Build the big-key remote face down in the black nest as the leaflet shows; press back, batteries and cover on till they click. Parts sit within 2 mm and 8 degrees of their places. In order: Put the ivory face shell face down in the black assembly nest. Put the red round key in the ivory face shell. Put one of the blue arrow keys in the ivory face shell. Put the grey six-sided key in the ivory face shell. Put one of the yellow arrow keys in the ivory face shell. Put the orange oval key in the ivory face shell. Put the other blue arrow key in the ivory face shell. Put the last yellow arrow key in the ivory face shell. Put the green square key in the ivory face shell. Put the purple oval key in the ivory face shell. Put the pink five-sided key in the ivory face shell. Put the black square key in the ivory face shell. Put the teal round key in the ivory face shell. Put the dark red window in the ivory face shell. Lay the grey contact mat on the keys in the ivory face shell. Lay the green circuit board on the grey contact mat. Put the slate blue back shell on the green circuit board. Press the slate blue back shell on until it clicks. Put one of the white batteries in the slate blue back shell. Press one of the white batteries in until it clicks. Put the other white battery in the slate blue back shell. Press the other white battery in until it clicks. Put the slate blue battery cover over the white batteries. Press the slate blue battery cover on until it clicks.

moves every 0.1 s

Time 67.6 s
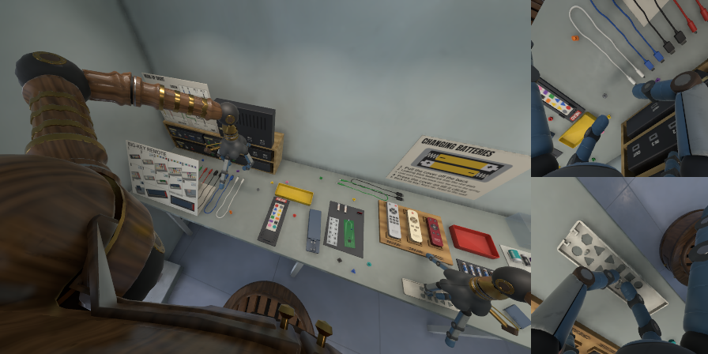C551 R666701267500600500405500530009t500487679i641500662m500516679r356500659e668567184 L466659396499600499406500535060t500540671i646500658m500460671r353500657e385541353 E520552

Rt500504500m500495500 Lr487500483
Rt500505500m500495500
Rt500504500m500495500 Lr490500487
Rt500500499m500498499 Lr490500487
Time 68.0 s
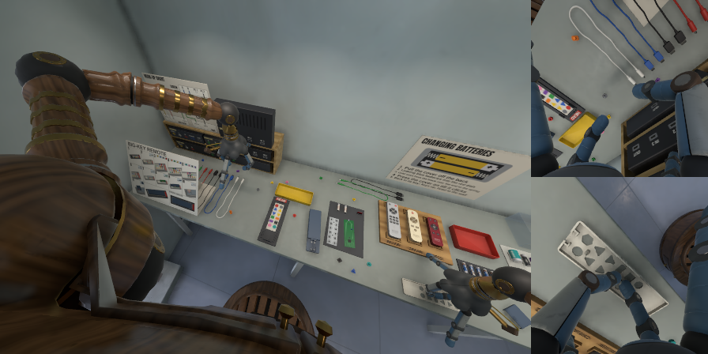C551 R666701267500600500405500530002t500491679i641500662m500512680r355500658e668567184 L466659396499600499406500535060t500540671i646500658m500460671r353500657e385541353 E520552

Rt500503497i504500497m500494496r501500500 Lr490500487
Rt500506495i499500500m500490493r504500504 Lr489500486
Rt500509496i495500504m500488493r508500507 Lr489500485
Rt500507497i492500506r509500507 Lr489500485
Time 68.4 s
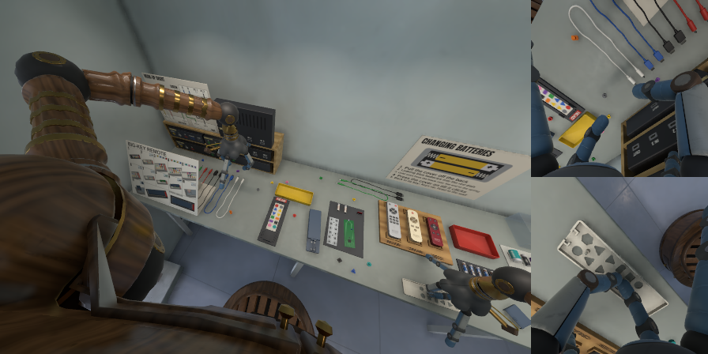C551 R666701267500600500405500530000t500493677i640500662m500508677r360500663e668567184 L466659396499600499406500535060t500540671i646500658m500460671r353500657e385540353 E520552

Rt500505498i492500506m500493497r509500507 Lr489500485
Rt500502499i492500506m500496499r506500504 Lr489500485
Ri493500505m500499500r502500501 Lr489500485
Ri496500503m500498499r499500499 Lr489500485
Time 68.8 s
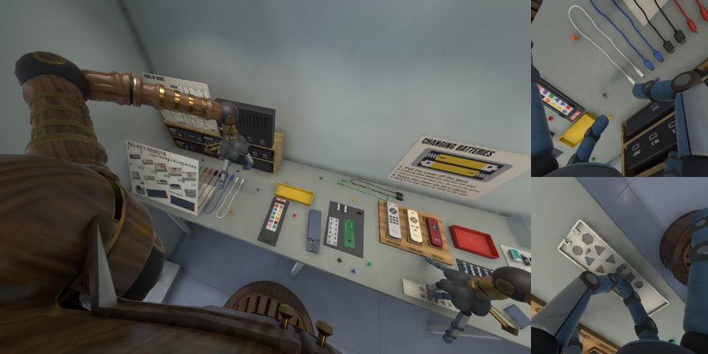C551 R666701267500600500405500530000t500493677i631500669m500508678r370500671e668567184 L466659396499600499406500535060t500540671i646500658m500460671r353500657e385540353 E520552

Ri500500499r494500496 Lr489500485
Lr489500485
Lr489500485
Ri498500501 Lr489500485
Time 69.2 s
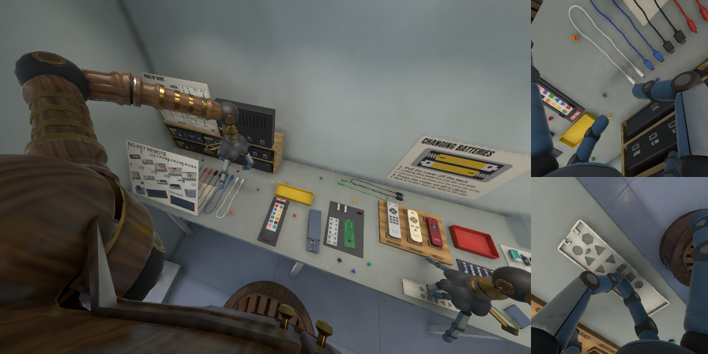C551 R666701267500600500405500530000t500493677i630500669m500508677r366500667e668567184 L466659396499600499406500535060t500540671i646500658m500460671r353500657e385540353 E520552

Lr489500485
Lr489500485
Lr489500485
R499499499r499500499 Lr489500485
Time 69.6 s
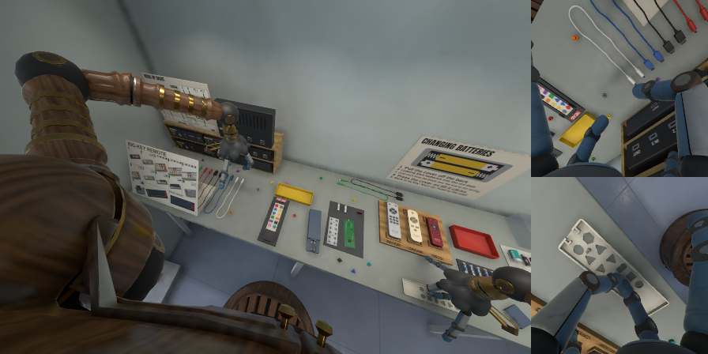C551 R666701267500600500405500530000t500494677i628500671m500507677r365500667e668567184 L466659396499600499406500535060t500540671i646500658m500460671r353500657e385540353 E520552

R499498499 Lr487500484
R499497499m500498499 Lr490500488
R499495499t500502499i499500501m500496498r499500499 Lr492500491
R499493499t500503498i496500502m500495497r499500499 Lr493500491
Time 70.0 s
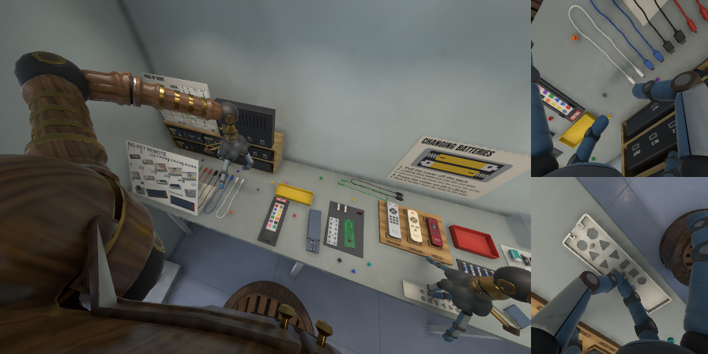C551 R665699267500600500405500530000t500494677i628500671m500507677r368500669e667566184 L466659396499600499406500535060t500540671i646500658m500460671r354500657e385540353 E520552

R499492500t500504498i493500504m500494496r501500500 Lr493500491
R499492500t500505497i493500504m500493495r501500500 Lr491500488
R499493499t500505497i493500504m500492495 Lr490500487
R500495499t500505497i494500503r497500498 Lr489500486
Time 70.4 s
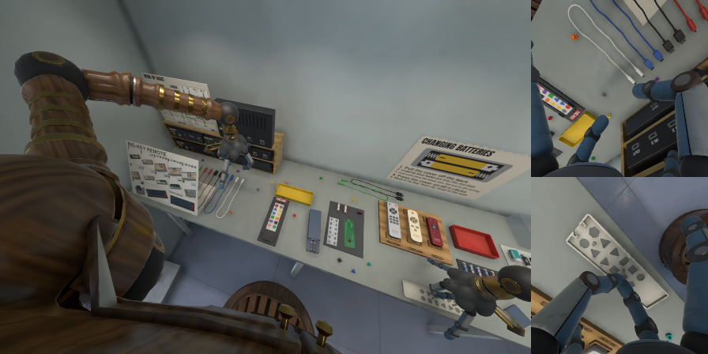C551 R665696267500600500405500530000t500494677i621500675m500506676r375500673e667564183 L467658396499600499406500535060t500540671i646500658m500460671r355500658e385540353 E520552

R500496499t500505497r496500497 Lr488500485
Ri497500501 Lr487500484
Lr487500483
Rr495500497 Lr489500485
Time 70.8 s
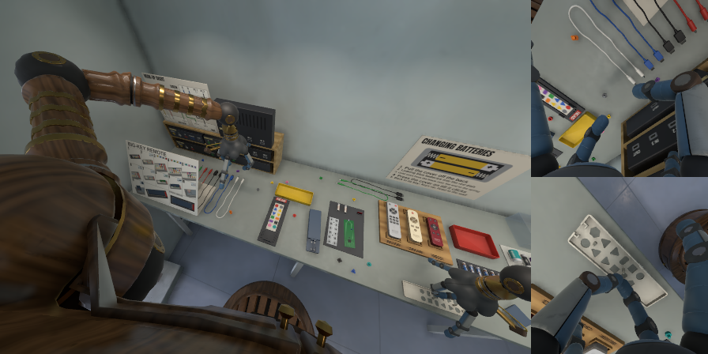C551 R665696267500600500405500530000t500494677i616500677m500506676r376500674e667563183 L466659396499600499406500535060t500540671i646500658m500460671r353500657e385540353 E520552

Lr489500485
R499499500r496500498 Lr489500485
R499498500500502500500t500503498i505500498m500495497r495500496 Lr489500485
R499496499500506500500t500499500i516500491m500499499r490500492 Lr489500485
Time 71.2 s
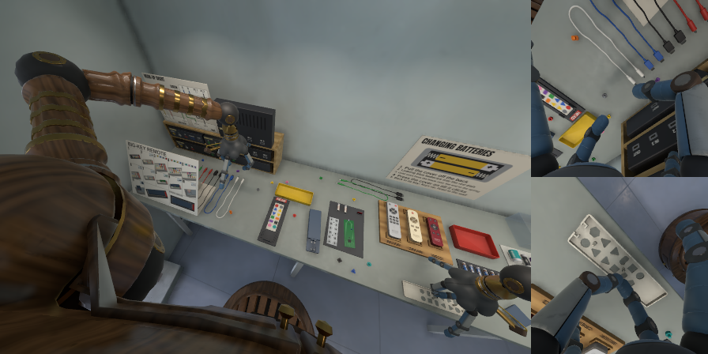C551 R665695267500600500405500531000t500494677i616500677m500506676r372500672e667563183 L466659396499600499406500535060t500540671i646500658m500460671r353500657e385541353 E520552

R499495499500509500500t500490502i527500483m500509502r490500493 Lr489500485
R499495500500510500500t500489502i523500484r484500488 Lr489500485
R499495500500510500500i517500488m500509502 Lr489500485
R499496500500510500500t500491500m500511501 Lr489500485
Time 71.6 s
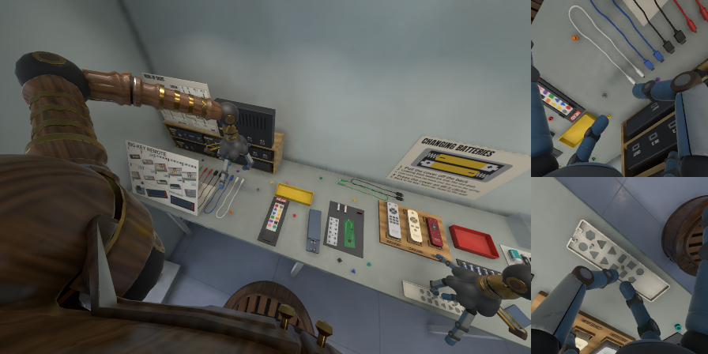C551 R665693267500600500411500545011t500484679i642500660m500514678r357500661e667564181 L466659396499600499406500535060t500540671i646500658m500460671r353500657e385541353 E520552

R499497500500507500500t500488500m500514501 Lr489500485
Rt500484500m500517501r497500497 Lr489500485
Rt500487501m500514501 Lr489500485
Rt500492500 Lr489500485
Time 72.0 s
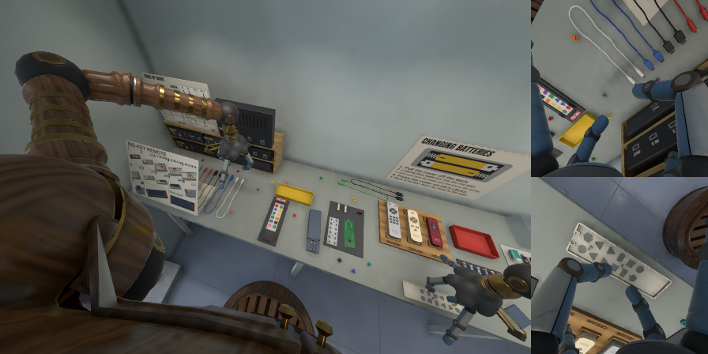C551 R665693267500600500414500550042t500468679i646500657m500530679r356500660e666564181 L466659396499600499406500535060t500540671i646500658m500460671r353500657e385541353 E520552

Rr497500497 Lr489500485
Rm500502500 Lr489500485
Rt500492502m500508502 Lr489500485
Rt500471507m500530506r496500496 Lr489500485
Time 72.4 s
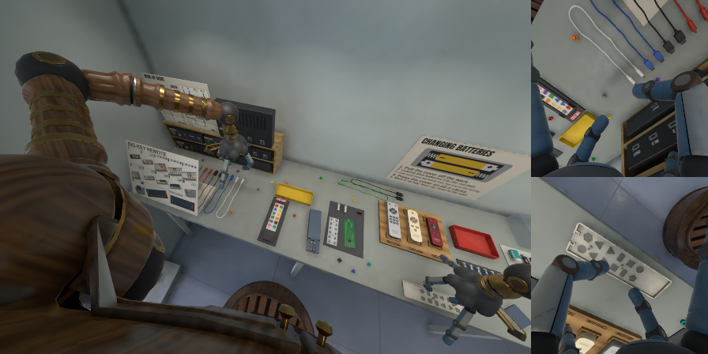C551 R665693267500600500414500550057t500461680i646500657m500538680r357500660e666564181 L466659396499600499406500535060t500540671i646500658m500460671r353500657e385541353 E520552

Rt500448506m500556505 Lr489500485
Rt500437498m500564498 Lr489500485
Rm500550493 Lr489500485
Rt500474493m500527493 Lr489500485
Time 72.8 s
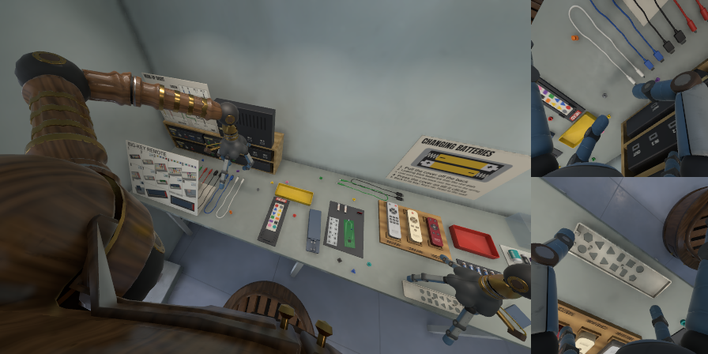C551 R665693267500600500414500550188t500396681i646500657m500603681r357500660e666564181 L466659396499600499406500535060t500540671i646500658m500460671r353500657e385541353 E520552

Rt500489497 Lr489500485
Lr489500485
Lr489500485
Rt500505500m500498500r497500498 Lr489500485
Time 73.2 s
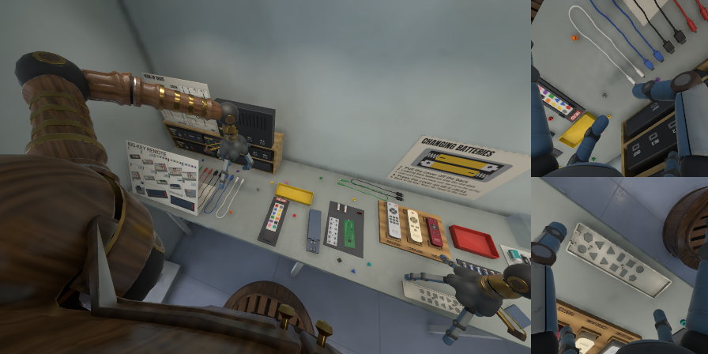C551 R665693267500600500414500550195t500389679i646500657m500609679r357500660e666564181 L466659396499600499406500535060t500540671i646500658m500460671r353500657e385541353 E520552

Rt500508500m500495500 Lr489500485
Rt500506500m500495500 Lr489500485
Rt500504500m500495500 Lr489500485
Rt500499500m500499500 Lr489500485
Rt500503501i497500502m500494502r502500502 Lr489500485
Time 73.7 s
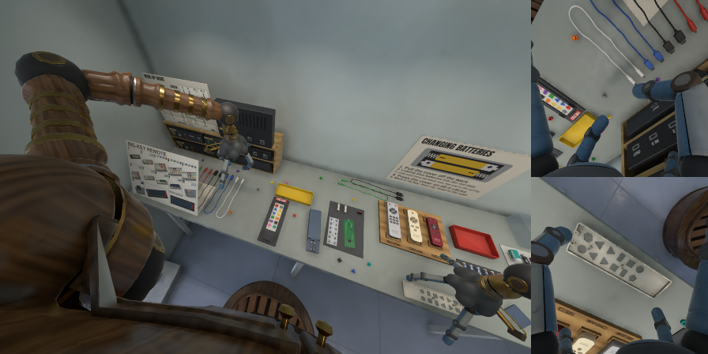C551 R665693267500600500414500550187t500396679i646500657m500603679r354500658e666564181 L466659396499600499406500535060t500540671i646500658m500460671r353500657e385541353 E520552

Rt500501500i499500500m500499500r499500500 Lr489500485
Rt500502501i499500500m500495501r501500501 Lr489500485
Rt500499499i502500498m500502499r499500499 Lr489500485
Rt500502500i501500500m500498500r501500500 Lr489500485
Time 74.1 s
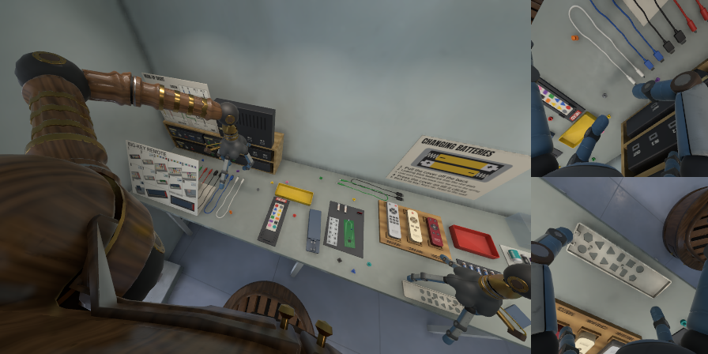C551 R665693267500600500414500550183t500398679i645500658m500600680r357500660e666564181 L466659396499600499406500535060t500540671i646500658m500460671r353500657e385541353 E520552

Rt500500499i502500499m500502499r498500498 Lr489500485
Rt500505499m500497499 Lr489500485
Rm500497499 Lr489500485
R499500499t500505500m500496500 Lr489500485
Rt500503500m500496500 Lr489500485
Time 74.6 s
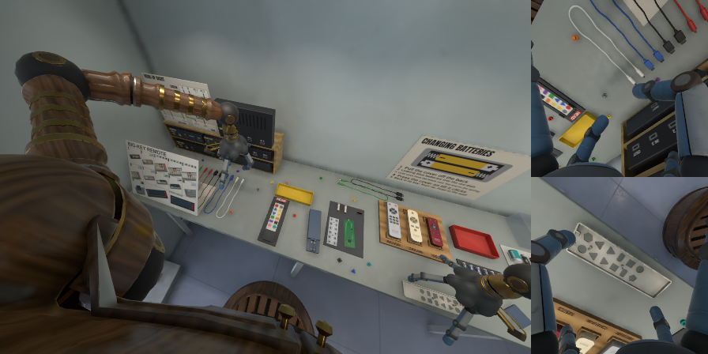C551 R665693267500600500414500550174t500403678i646500657m500597679r357500661e666564181 L466659396499600499406500535060t500540671i646500658m500460671r353500657e385541353 E520552

Rt500503500 Lr489500485
Lr489500485
Rt500502501i498500501m500494501 Lr489500485
Rt500499500i499500500m500499500 Lr489500485
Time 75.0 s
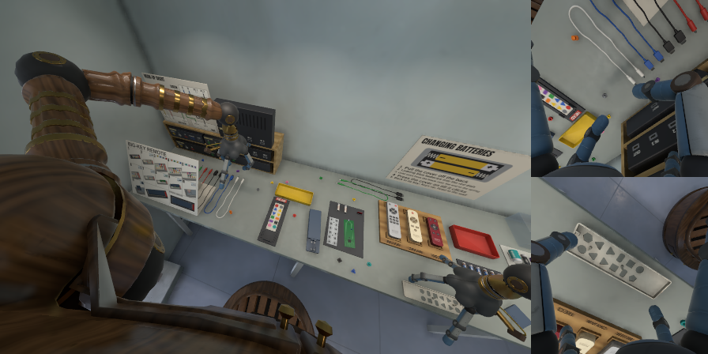C551 R665693267500600500414500550168t500406679i646500658m500593679r357500661e666564181 L466659396499600499406500535060t500540671i646500658m500460671r353500657e385541353 E520552

Rt500504500m500495500 Lr489500485
Lr489500485
Rt500504500i501500500m500496500 Lr489500485
Rt500503500i501500500m500496500 Lr489500485
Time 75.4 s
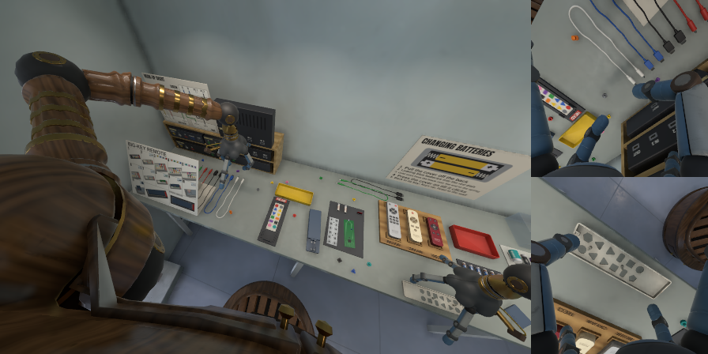C551 R665693267500600500414500550159t500410679i646500657m500589679r357500661e666564181 L466659396499600499406500535060t500540671i646500658m500460671r353500657e385541353 E520552

Lr489500485
Rt500503500 Lr489500485
Rt500499500 Lr489500485
Rt500503501i498500502m500493501r498500498 Lr489500485
Rt500502500i499500500m500499500r497500497 Lr489500485
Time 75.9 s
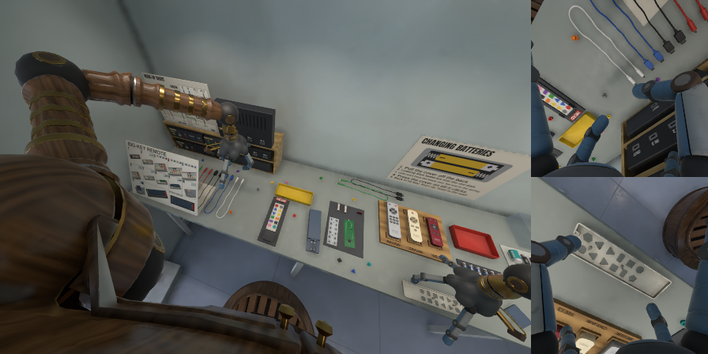C551 R665693267500600500414500550154t500412679i646500658m500585679r357500661e666564181 L466659396499600499406500535060t500540671i646500658m500460671r353500657e385541353 E520552

Rt500504500i499500501m500495500 Lr489500485
R500500500t500500499i500500499m500501500 Lr489500485
Rt500504500m500496500 Lr489500485
Rt500504500m500496500 Lr489500485
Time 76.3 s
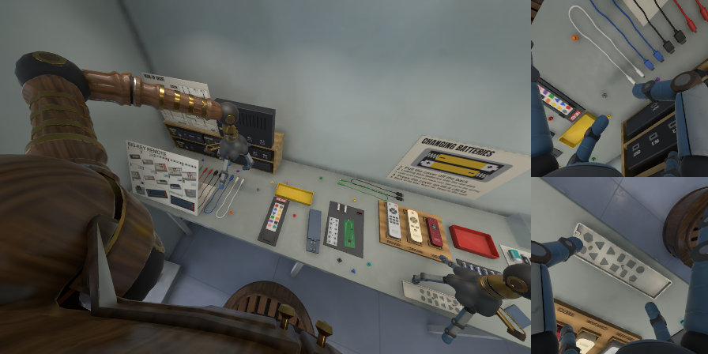C551 R665693267500600500414500550148t500415679i642500661m500582679r358500661e666565181 L466659396499600499406500535060t500540671i646500658m500460671r353500657e385541353 E520552

Rt500505500 Lr489500485
Rt500504500 Lr489500485
Rt500503500 Lr489500485
Lr489500485
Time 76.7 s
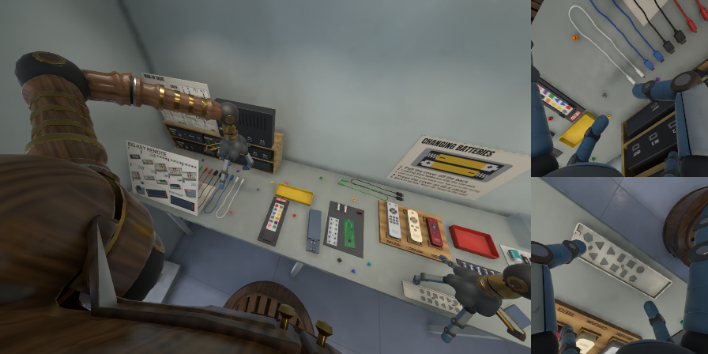C551 R666693267500600500414500550138t500421679i640500662m500578679r358500661e666565181 L466659396499600499406500535060t500540671i646500658m500460671r353500657e385541353 E520552

Ri505500496m500495500 Lr489500485
Rt500499500i506500495m500499500 Lr489500485
Rt500501500i505500495m500498500 Lr489500485
Rt500506500i501500499m500493500r498500498 Lr489500485
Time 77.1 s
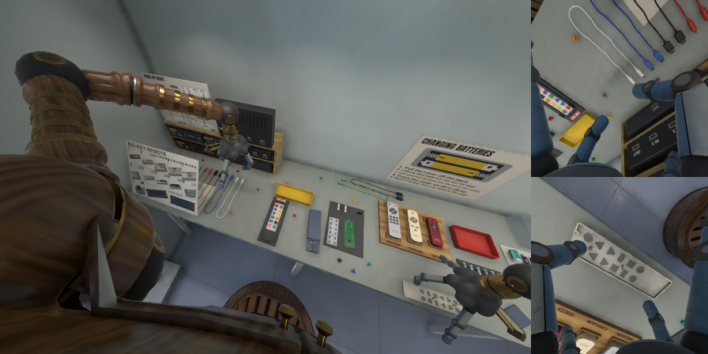C551 R666693267500600500414500550135t500421679i645500659m500576679r358500661e666565181 L466659396499600499406500535060t500540671i646500658m500460671r353500657e385541353 E520552

R499500499t500503500i501500498m500496500r496500496 Lr489500485
Rt500504500m500495500 Lr489500485
Rt500504500 Lr489500485
Lr489500485
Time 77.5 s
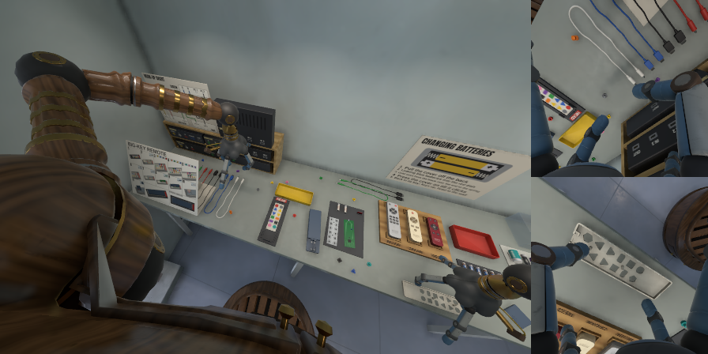C551 R665693267500600500414500550125t500426679i645500658m500571679r359500662e666565181 L466659396499600499406500535060t500540671i646500658m500460671r353500657e385541353 E520552

Rt500501500i501500500 Lr489500485
Rt500504500i500500501m500492499r496500497 Lr489500485
Ri500500501m500497500r495500495 Lr489500485
Rt500505500m500495500 Lr489500485
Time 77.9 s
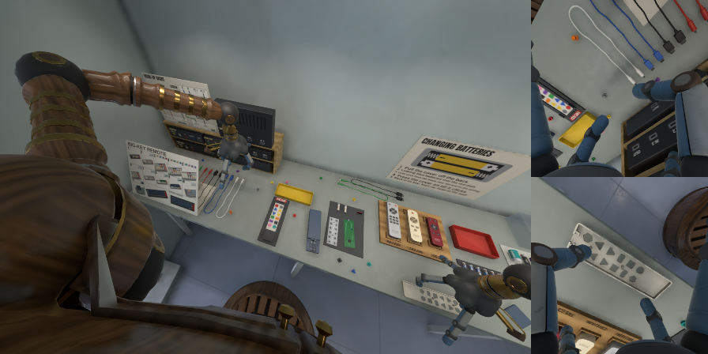C551 R665693267500600500414500550116t500431679i646500657m500566679r357500660e666565181 L466659396499600499406500535060t500540671i646500658m500460671r353500657e385541353 E520552

R499500500t500505500m500496500r497500497 Lr489500485
Rt500505500m500495500 Lr489500485
Rt500505500 Lr489500485
Rm500495500r501500501 Lr489500485
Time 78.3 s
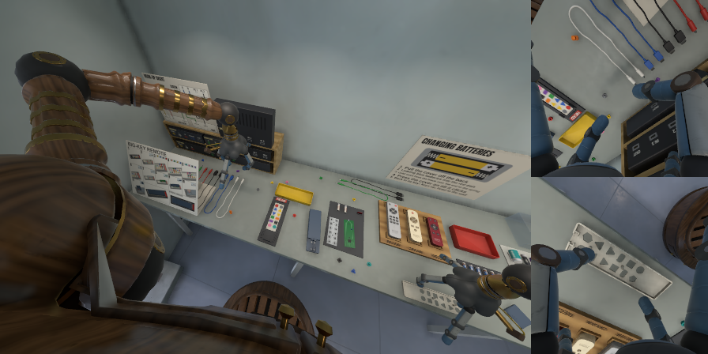C551 R665694267500600500414500550106t500436679i646500658m500562679r354500657e666565181 L466659396499600499406500535060t500540671i646500658m500460671r353500657e385541353 E520552

Rt500501500m500499500r500500501 Lr489500485
Rt500505500m500495500 Lr489500485
R499500499m500495500 Lr489500485
Rt500505500m500495500 Lr489500485
